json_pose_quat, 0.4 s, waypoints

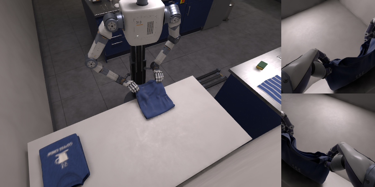R 295 -107 119, 75 52 -42, 38 20 91, 5, tips 15 37 124, 21 58 125, 4 56 126, -13 51 122, -27 53 109. L 252 91 119, 89 -16 -42, -43 2 -90, 6, tips 16 -39 123, 21 -60 125, 4 -61 124, -13 -57 122, -28 -57 109. Base. Camera 1082 -290 1183, -57 15 -81, 26 97 0
{"right": {"position": [0.295, -0.107, 0.119], "rotation": [0.237, 0.411, 0.736, 0.483], "gripper": 0.005, "thumb": [0.015, 0.037, 0.124], "index": [0.021, 0.058, 0.125], "middle": [0.004, 0.056, 0.126], "ring": [-0.013, 0.051, 0.122], "little": [-0.027, 0.053, 0.109]}, "left": {"position": [0.252, 0.091, 0.119], "rotation": [0.332, -0.560, 0.630, -0.422], "gripper": 0.006, "thumb": [0.016, -0.039, 0.123], "index": [0.021, -0.060, 0.125], "middle": [0.004, -0.061, 0.124], "ring": [-0.013, -0.057, 0.122], "little": [-0.028, -0.057, 0.109]}, "base": [0.000, 0.000, 0.000]}

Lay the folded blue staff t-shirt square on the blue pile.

{"right": {"position": [0.385, -0.092, 0.242], "rotation": [0.101, 0.536, 0.754, 0.365], "gripper": 0.000, "thumb": [0.016, 0.051, 0.119], "index": [0.021, 0.051, 0.123], "middle": [0.004, 0.051, 0.124], "ring": [-0.013, 0.051, 0.121]}, "left": {"position": [0.341, 0.116, 0.243], "rotation": [0.178, -0.684, 0.622, -0.336], "gripper": 0.000, "thumb": [0.016, -0.048, 0.120], "index": [0.021, -0.053, 0.123], "middle": [0.004, -0.058, 0.124], "ring": [-0.013, -0.057, 0.121], "little": [-0.028, -0.058, 0.109]}}
